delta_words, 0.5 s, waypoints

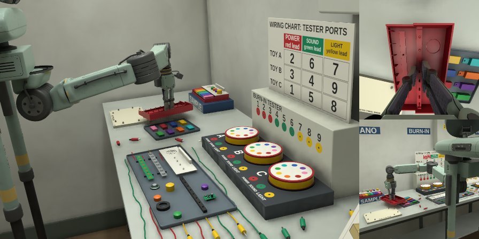R -91 458 1583, 0 100 0, 49 0 -87, 11. Base. Camera 522, -3 31 95, 100 9 0

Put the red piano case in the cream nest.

R left 124 down 1 away 77 ccw 53 close 11
